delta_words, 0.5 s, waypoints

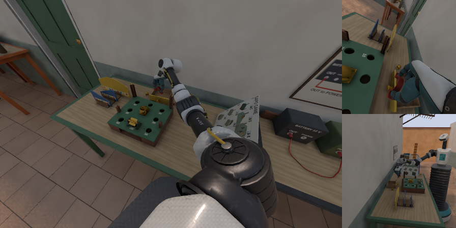R -76 503 696, -9 99 -10, -77 -1 64, 28, tips 15 16 124, 16 74 125, 6 45 62, -10 43 56, -22 42 51. Base. Head -46 46. Camera 665, 3 74 67, 100 -3 0

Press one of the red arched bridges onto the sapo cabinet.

R left 150 up 59 near 110 ccw 10 tipleft 4 close 15t501518497i502483496m500499501r500500500l500500500 B500500500
